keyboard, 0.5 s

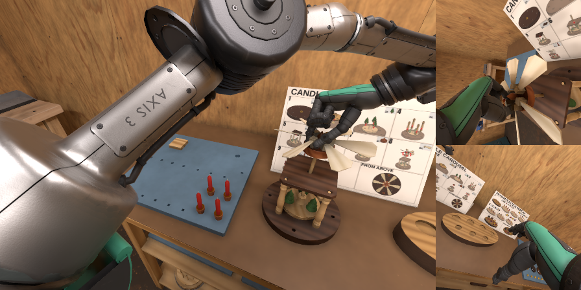R 540 176 -57, 16 97 20, 57 -26 78, 96, tips 15 -12 123, 21 106 124, 4 106 125, -13 107 122, -28 104 102. L 199 252 356, -48 84 -26, 47 0 -88, 0, tips 13 -39 123, 15 -60 125, 7 -45 62, -10 -43 55, -22 -42 51. Base. Head 36 32. Camera 510, -3 58 81, 100 4 0

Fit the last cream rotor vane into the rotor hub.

L> d2 f4 s2 k3 q4 j3
